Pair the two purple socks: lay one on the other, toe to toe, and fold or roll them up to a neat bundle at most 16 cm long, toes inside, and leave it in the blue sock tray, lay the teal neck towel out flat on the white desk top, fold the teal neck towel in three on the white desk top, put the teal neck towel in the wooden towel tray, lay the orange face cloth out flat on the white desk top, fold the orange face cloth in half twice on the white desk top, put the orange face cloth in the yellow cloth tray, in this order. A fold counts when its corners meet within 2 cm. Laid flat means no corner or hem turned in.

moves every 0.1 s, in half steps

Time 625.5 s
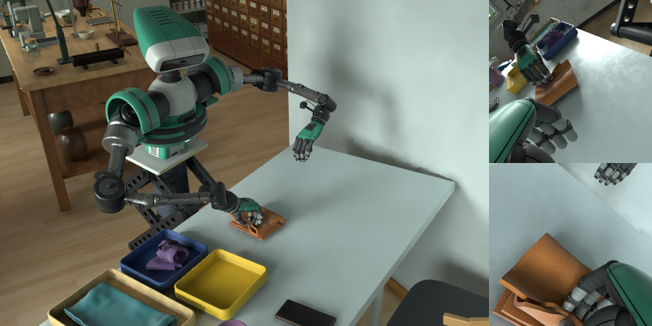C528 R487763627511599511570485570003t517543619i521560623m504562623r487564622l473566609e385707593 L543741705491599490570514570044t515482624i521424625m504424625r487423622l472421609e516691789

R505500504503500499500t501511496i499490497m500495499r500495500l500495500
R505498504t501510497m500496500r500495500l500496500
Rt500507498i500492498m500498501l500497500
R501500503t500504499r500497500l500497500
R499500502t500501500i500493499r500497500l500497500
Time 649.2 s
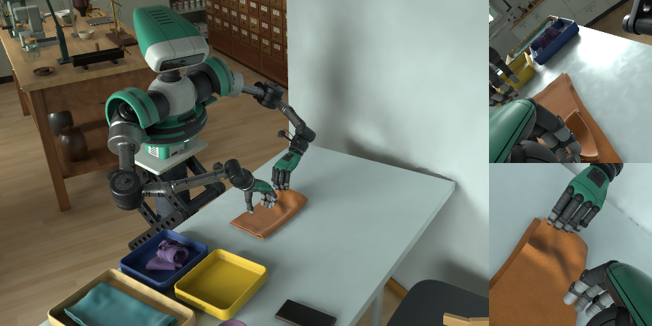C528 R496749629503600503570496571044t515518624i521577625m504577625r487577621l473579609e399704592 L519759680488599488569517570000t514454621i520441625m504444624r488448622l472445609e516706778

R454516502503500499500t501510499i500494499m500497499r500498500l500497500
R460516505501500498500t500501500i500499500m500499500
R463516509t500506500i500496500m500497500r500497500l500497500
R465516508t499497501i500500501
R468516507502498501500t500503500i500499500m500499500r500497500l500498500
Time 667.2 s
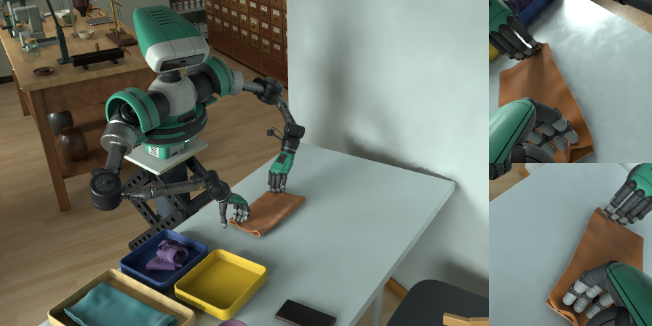C528 R473763632494600493562509578043t515518625i521576625m504576625r487577622l473579609e383703591 L518763688505600507562492578039t515480624i521426625m504426625r487425622l473423609e516702782

R496498500 L501498503504500497500
R494498499496500503500
R493498497 L502498505504500497500
R490500497496500503500 L502498505504500497500
R489500495 L504500506
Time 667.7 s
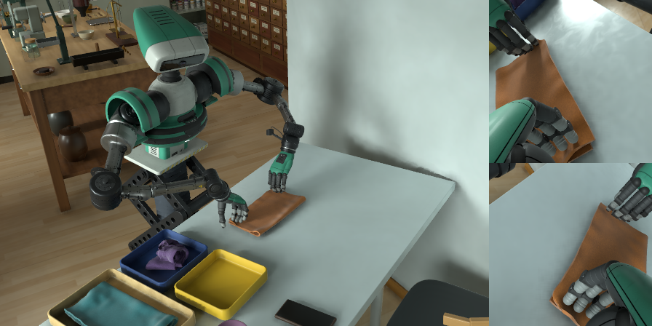C528 R471763632492599490562513578043t515518625i521576625m504576625r487577622l473579609e383703591 L519763689508599510562487577039t515480624i521426625m504426625r487425622l473423609e516702782

R489500495 L504500506501500498500
R489500495499500502500 L504500506
R490500497 L502498505
R491502500 L502500505
R494502499 L503502504
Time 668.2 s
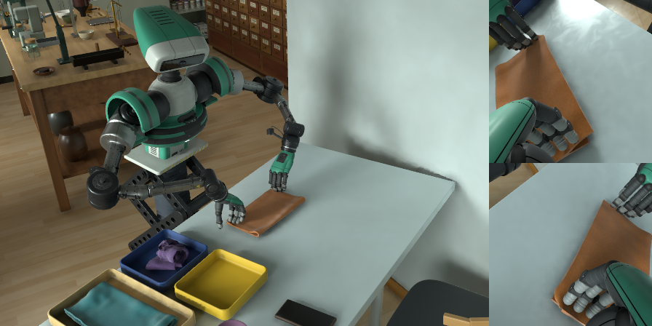C528 R468763631491599489562514577043t515518625i521576625m504576625r487577622l473579609e381702591 L520763690508599510562487577039t515480624i521426625m504426625r487425622l473423609e516701783

R496504500
R496506498 L502504501
R496506498
R496504498
R498504499 L500502500
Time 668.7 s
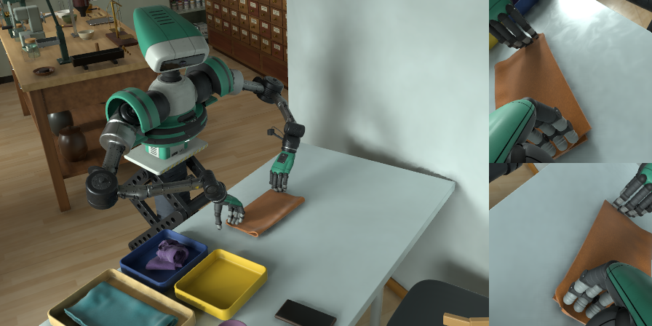C528 R468764631491599489562514577044t515518625i521577625m504577625r487577622l473579609e380701591 L520764691508599510562487577040t515480624i521426625m504425625r487425622l473423609e516701783

Lt500501500
R496500498501500498500i499499500 L502498501499500502500
R495496497504500497500 L503494504496500503500t500502500i500499500m500499500r500499500l500499500
R495490496507500495500i500498500 L505490504493500505500
R500486496508500493500 L505486504492500507500m500499500l500499500
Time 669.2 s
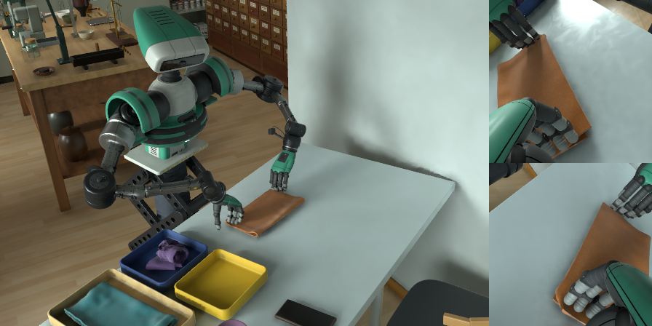C528 R467764630493599492562510578044t515518625i520577626m504576625r487577622l473579609e379701591 L520763691506599508562490578042t514482624i521425625m504425625r487425622l473422609e515700784

R502484496508502493500 L507482503492502507500r500499500
R504482497511502492500t500499500i500501500r500501500 L510482503489502508500i500499500m500499500l500499500
R507478495511502492500 L514478503489502508500
R512476493511504492500m500501500l500501500 L516474503488504510500t501501500i500499500m500499500r500499500l500499500
R519472494512506490500 L520470501488506510500l500499500
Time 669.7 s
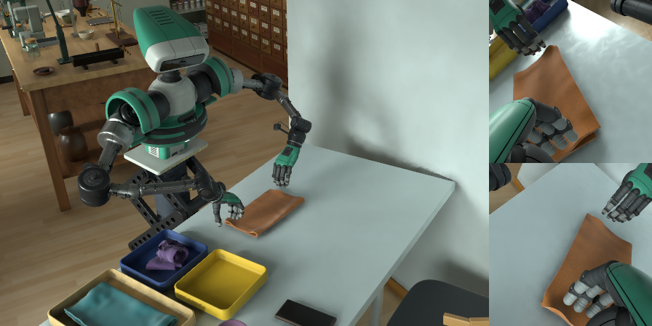C528 R469759630500600500564500577044t515517625i521576625m504576625r487577622l473579609e375698591 L523758691499600499564501577043t515482624i521424625m504424625r487424622l473421609e515698786

R521470493512506490500i500501500 L521470499488506510500t500502500i500499500m500499500r500499500l500499500
R524466492512506488500 L524466496488506510500t500501500e506492496
R524466492512506490500 L523466498488506510500r500499500
R516476494508506493500 L516476499492504507500
hold
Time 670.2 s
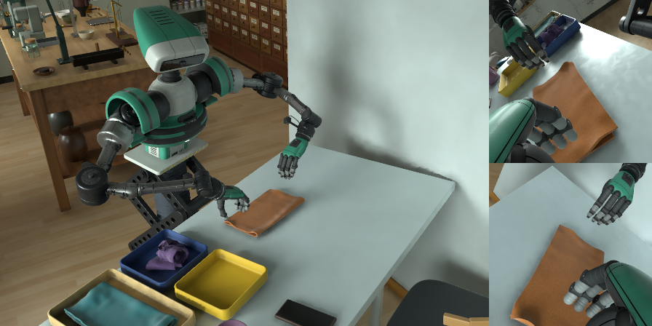C528 R475751628509599510567487573045t515517625i521577625m504577625r487577622l473580609e375698591 L528750691491599490567514573045t515483624i521423625m504423625r487422622l473421609e516697786

L500498500
hold
hold
R525494508499498502500 L498500499
R549488513496498505500t500499500r500501500e558516495 L496500500t500501500i500499500l500499500
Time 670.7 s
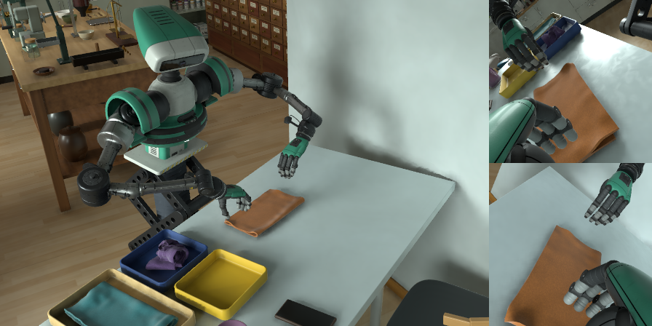C528 R478750629508599510567487573045t515517625i521577625m504577625r487577622l473580609e376698591 L528750691491599490567514573045t515483624i521423625m504423625r487422622l473421609e516697785

R565484518495498506500 L496502500499500502500
R566484519493498505500 L496502500
R565488522494498504500 L492502498
R563490522494500504500i500501500m500501500l500501500 L490500497m500499500r500499500
R558492523493500505500 L492500498
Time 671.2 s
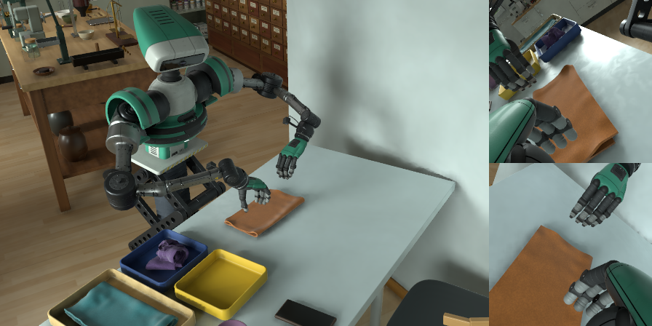C528 R493748634503600505567494574047t515516625i521578625m504578625r487578622l473580609e395703591 L526751690490599489567515573047t515484624i521422625m504422625r487422622l473420609e516697786

R556492527493500505500 L493500497499500502500
R552494530494500504500 L493502497
R551498532494500504500t500499500r500501500 L491502496t500501500i500499500l500499500
R550500533494500504500 L491502496499500502500
R551500538494500504500 L489502495
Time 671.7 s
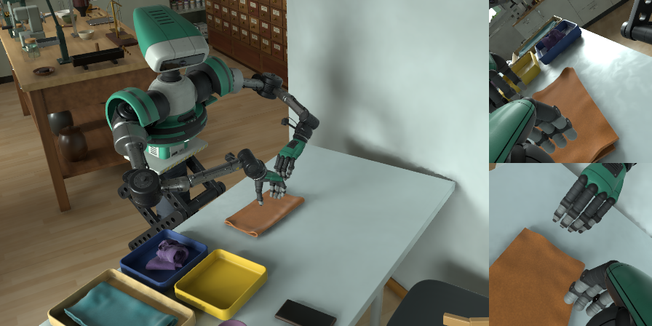C528 R506747641499600499566502575048t515515625i521578625m504578625r487579622l473580609e413704595 L524751689489599489567516573048t515485624i521422625m504422625r487421622l473419609e516697785

R551504542494500504500e566496523 L488502492497498501500
R553506546494500504500i500501500m500501500l499501500 L486502489497498501500m500499500r500499500
R552508549494500504500 L486502489
R550508549494500504500 L486504489497500501500
R546508547496500505500 L486504489497498501500
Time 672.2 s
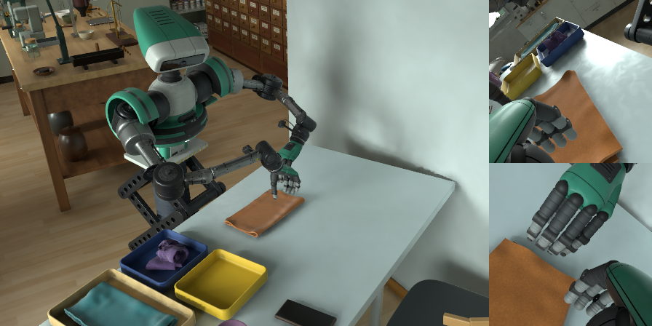C528 R519749652494600494566508574049t515515625i521579625m504579625r487579622l472581609e429704603 L521752686488598487566518573049t515485624i521421625m504421625r487421622l473419609e515699785

R542508542496500505500t500499500r500501500l500501500 L486504489t500501500l500499500
R535510537496500503500 L486504487499500502500
R532510531495500502500 L488506488499500502500
R525512526 L490506488
R522512524497500501500 L489508490
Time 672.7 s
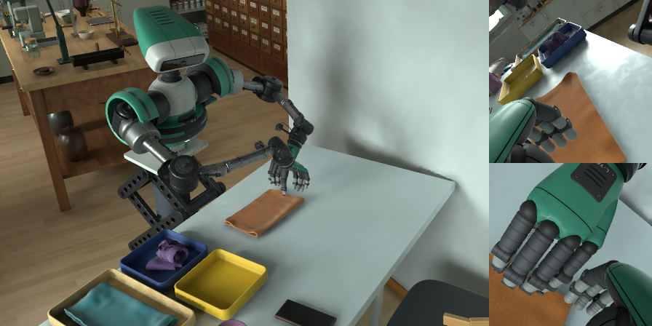C528 R527752661491599491566513574049t515515625i521579625m504579625r487580622l472582609e441703612 L518754683487598486565519573049t515486624i521421625m504421625r487421622l473418609e515701784

R518516522 L489510490
R516516521497500501500 L487512489
R516518517 L489512490
R514518513 L490514493
R510518512 L492516494
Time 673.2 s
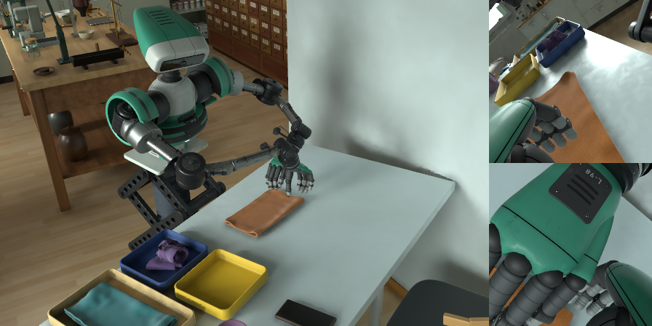C528 R531756665490599489566514574049t515514625i521579625m504579625r487580622l472582609e445704618 L515757681487598486565519573049t515486624i521421625m504421625r487421622l473418609e515703782

R506518510 L492516494
hold
L499502497
hold
R500500500
R500500500
R500506500 L499504502
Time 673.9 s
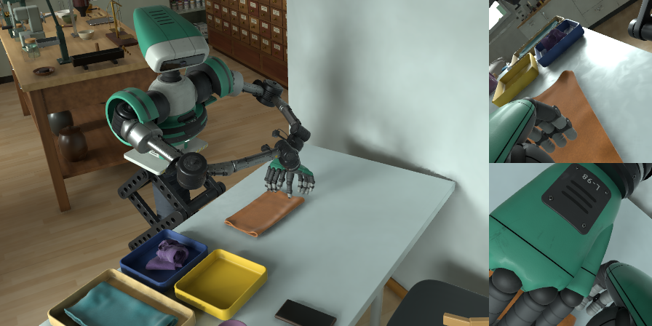C528 R532758666490599489566514574049t515514625i521579625m504579625r487580622l472582609e446705619 L514759680487598486565519573049t515486624i521421625m504421625r487421622l473418609e515704781

R500512500499500502500 L501514503
R500520500 L502522505
R502524501e502500505 L502522505
R502520501 L500516504
R500508500 L499508502
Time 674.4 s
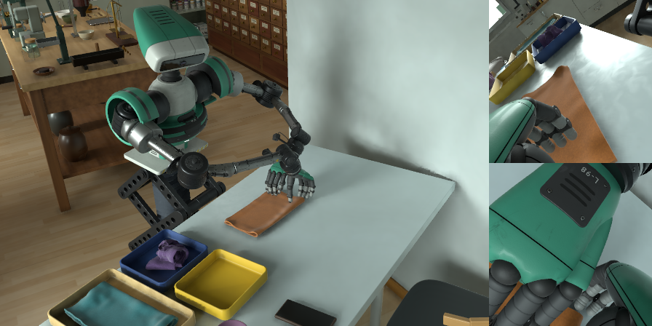C528 R532763666490599489566515574049t515514625i521579625m504579625r487580622l472582609e446705621 L515763681487598486565519573049t515486624i521421625m504421625r487421622l473418609e514705781

hold
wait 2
R500500500
R500502500498500499500 L500502500498500499500
R500504500 L498504499
R498506499 L498506499
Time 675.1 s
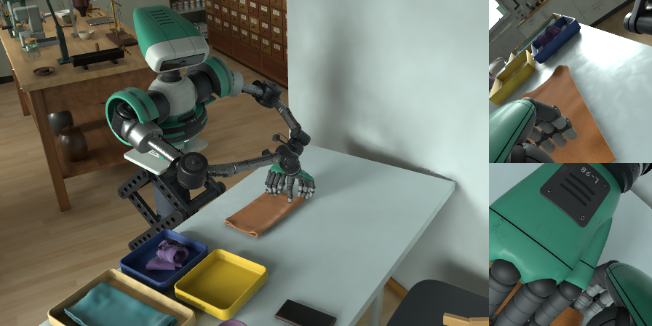C528 R532763666490599488566515574049t515514625i521579625m504579625r487580622l472582609e446705621 L515764681487598485565519573049t515486624i521421625m504421625r487421622l473418609e514705782

R498506499 L499504497
R498506499 L499504497
R500506500 L498504499
R498506499 L500506500
R498506499 L500506500
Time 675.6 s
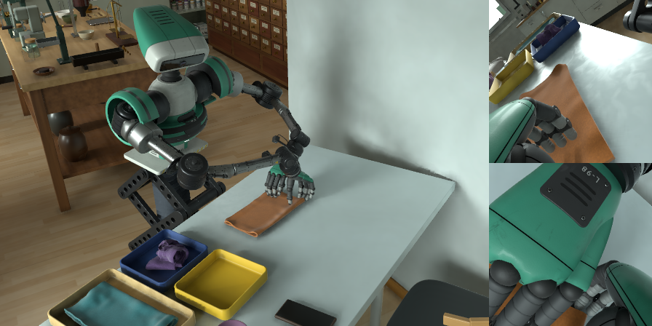C528 R532765666490599488566515574049t515514625i521579625m504579625r487580622l472582609e446706621 L515765681487598485565519573049t515486624i521421625m504421625r487421622l473418609e514706781

R498504499 L498506499
R500506500t500501500r500497500l500497500 Lt500499500r500502500l500502500
R499506497t500506500i500497500m500498500r500493500l500493500 L496504498499500502500t500495500i499502500m500501500r500506500l500506500
R498508495497500501500t501512498i500494499m500497499 L497504496498500504500t501489499i499505500m500503500
R496506494496500503500t502521496i500489499m500494499 L495504496496500505500t502480497i499509499m500505499
